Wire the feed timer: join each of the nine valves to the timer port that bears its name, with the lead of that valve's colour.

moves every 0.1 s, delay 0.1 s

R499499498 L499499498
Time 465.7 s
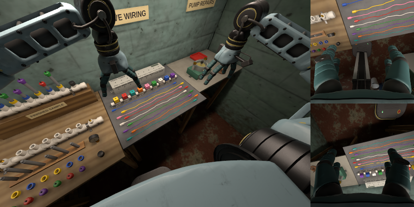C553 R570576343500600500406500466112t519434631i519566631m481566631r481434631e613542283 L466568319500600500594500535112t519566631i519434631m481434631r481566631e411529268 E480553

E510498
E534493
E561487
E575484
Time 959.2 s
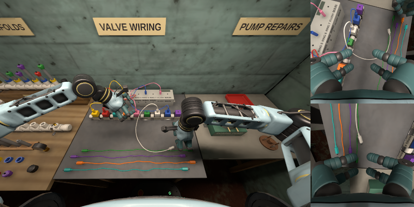C549 R526619293498600502497498600017t519484609i519516609m481516609r481484609e602567280 L471599322557581515526500403037t519527611i519473611m481473611r481527611e381559264 E500549

R486515492501523507500
R486516492501523507500
R487519492501524507500
R488521493501523506500
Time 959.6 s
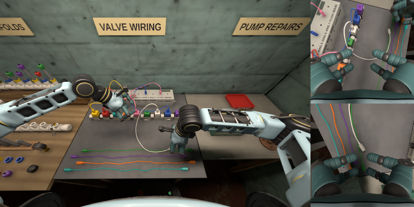C549 R521624291492600504523498597017t519484609i519516609m481516609r481484609e602572279 L471599322557581515526500403037t519527611i519473611m481473611r481527611e381559264 E500549

R489524493500522506500
R491523494500518505500
R493520495501514504500
R496513496501510503500
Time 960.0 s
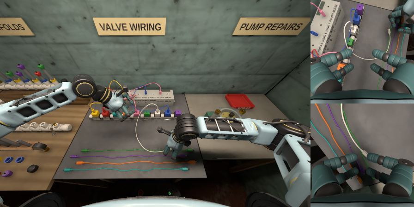C549 R518632290487599506544500590017t519484609i519516609m481516609r481484609e601577277 L471599322557581515526500403037t519527611i519473611m481473611r481527611e381559264 E500549

R498507498
Re500499500
R500501499
hold
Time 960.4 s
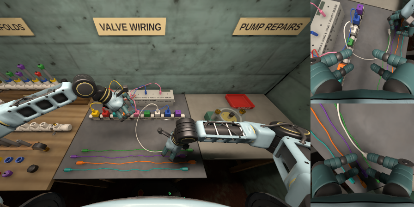C549 R517634289486599508548500588017t519484609i519516609m481516609r481484609e601578277 L471599322557581515526500403037t519527611i519473611m481473611r481527611e381559264 E500549

hold
R502497500500497499500
R504494501500494498500
R507489502500489496500
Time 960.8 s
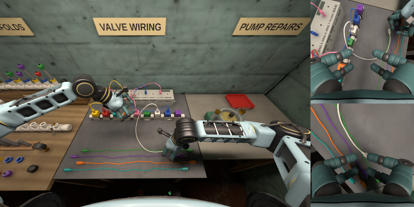C549 R518633289487599507546500589017t519484609i519516609m481516609r481484609e601577277 L471599322557581515526500403037t519527611i519473611m481473611r481527611e381559264 E500549

R509485504500484494500
R511482505499480492500
R513480505499478491500
R513479505499477490500
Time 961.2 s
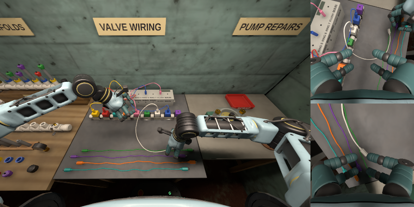C549 R521628291493600505527497596017t519484609i519516609m481516609r481484609e601573279 L471599322557581515526500403037t519527611i519473611m481473611r481527611e381559264 E500549

R514479505499477490500
R514479506500476490500
R514479506500476490500
R514479506499476490500
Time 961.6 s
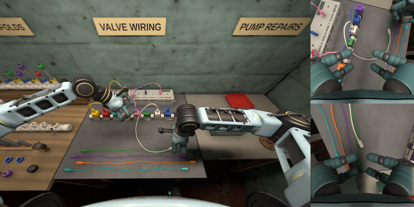C549 R526621293503600504501496600017t519484609i519516609m481516609r481484609e600568281 L471599322557581515526500403037t519527611i519473611m481473611r481527611e381559264 E500549

R514479505499477490500
R513479505499478491500e499483506
R512481505499479492500e499484505
R510484504499483493500
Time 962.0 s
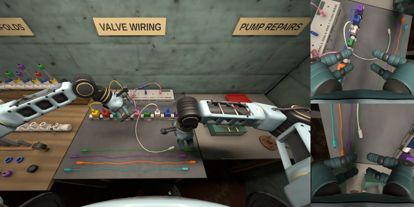C549 R530615295512599505475498597017t519484609i519516609m481516609r481484609e600563283 L471599322557581515526500403037t519527611i519473611m481473611r481527611e381559264 E500549

R508489502500487494500
R505493501
R503496500500496498500
hold
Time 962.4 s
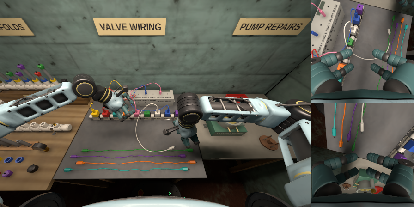C549 R532612296516599506464500593017t519484609i519516609m481516609r481484609e599561284 L471599322557581515526500403037t519527611i519473611m481473611r481527611e381559264 E500549

hold
R500500499
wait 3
R500501499
hold
hold
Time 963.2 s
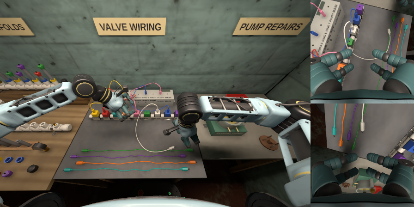C549 R532612296516599506464500593017t519484609i519516609m481516609r481484609e599561284 L471599322557581515526500403037t519527611i519473611m481473611r481527611e381559264 E500549

hold
R500502499500497500500
R499505498500494500500
R498509497500488500500
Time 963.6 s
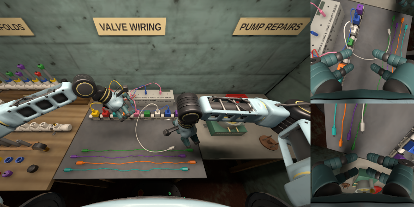C549 R532613296516598506462500592017t519484609i519516609m481516609r481484609e599561284 L471599322557581515526500403037t519527611i519473611m481473611r481527611e381559264 E500549

R497513496500484500500
R496516496500480501500
R496519496500477501500
R496520496500476501500
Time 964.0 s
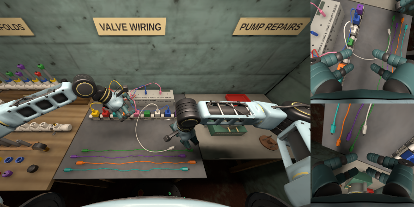C549 R531617295514599509444500583017t519484609i519516609m481516609r481484609e599563284 L471599322557581515526500403037t519527611i519473611m481473611r481527611e381559264 E500549

R496520496500475500500
R495520496500475500500
R495520496500475501500
R495520496500475501500
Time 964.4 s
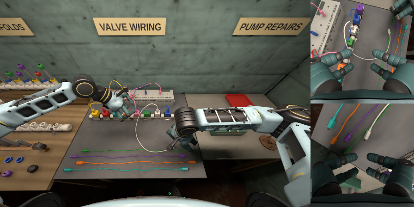C549 R529624294511599512423501564017t519484609i519516609m481516609r481484609e599566283 L471599322557581515526500403037t519527611i519473611m481473611r481527611e381559264 E500549

R496520496500475501500e501502498
R496519496500476501500
R496518496500478501500
R497514497500482500500
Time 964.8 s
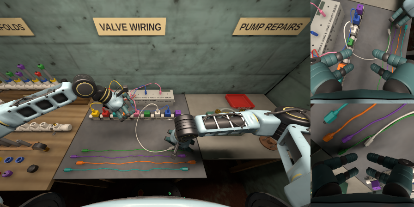C549 R527631293506599515409500541017t519484609i519516609m481516609r481484609e600567282 L471599322557581515526500403037t519527611i519473611m481473611r481527611e381559264 E500549

R498511497500487500500
R499506498500492500500
R499503498
hold
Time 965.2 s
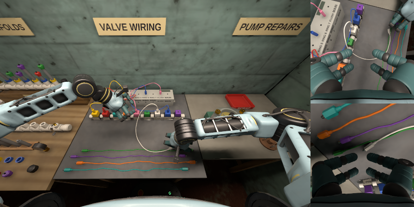C549 R527633293505599515405500530017t519484609i519516609m481516609r481484609e600567282 L471599322557581515526500403037t519527611i519473611m481473611r481527611e381559264 E500549

hold
hold
R501497500500503500500
R502494500500506500500
R503490501501511500500
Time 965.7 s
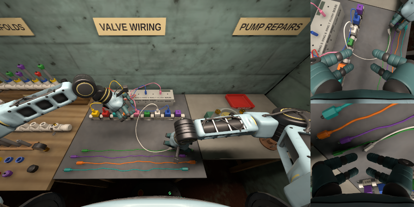C549 R527633293505599515405500532017t519484609i519516609m481516609r481484609e599567282 L471599322557581515526500403037t519527611i519473611m481473611r481527611e381559264 E500549

R504486501501516500500
R504483502500520500500
R504480502500523500500
R505479502500524500500
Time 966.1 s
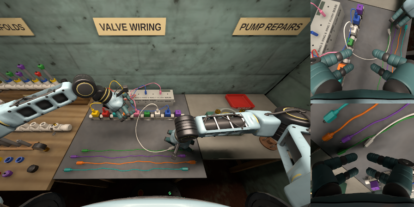C549 R528628294508599514414500550017t519484609i519516609m481516609r481484609e600566282 L471599322557581515526500403037t519527611i519473611m481473611r481527611e381559264 E500549

R505479502501524500500
R505479502501524499500
R505479502500524499500
R505478503500524499500
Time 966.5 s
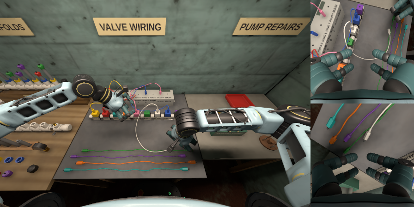C549 R530621295512599512430500572017t519484609i519516609m481516609r481484609e599565283 L471599322557581515526500403037t519527611i519473611m481473611r481527611e381559264 E500549

R505478503500524500500e498491503
R505480503500523500500e501491502
R505482502500521500500
R504485501501518500500
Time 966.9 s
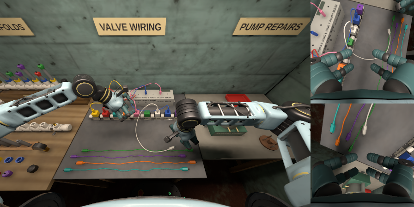C549 R531615296514599508451500587017t519484609i519516609m481516609r481484609e599562284 L471599322557581515526500403037t519527611i519473611m481473611r481527611e381559264 E500549

R503489500501513499500
R502493500500508500500
hold
hold
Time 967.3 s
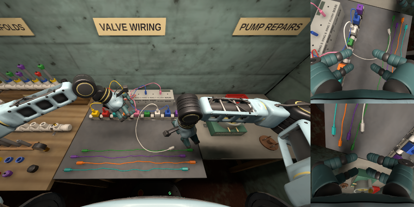C549 R532612296515599507461500592017t519484609i519516609m481516609r481484609e599561284 L471599322557581515526500403037t519527611i519473611m481473611r481527611e381559264 E500549

hold
hold
R500502499500497500500
R499505498500494500500
R498509497500489500500
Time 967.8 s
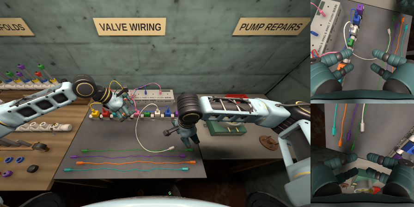C549 R532612296515599507460500591017t519484609i519516609m481516609r481484609e599562284 L471599322557581515526500403037t519527611i519473611m481473611r481527611e381559264 E500549

R498513497500485500500
R497516496500481500500
R496519496500478500500
R496520495500477500500
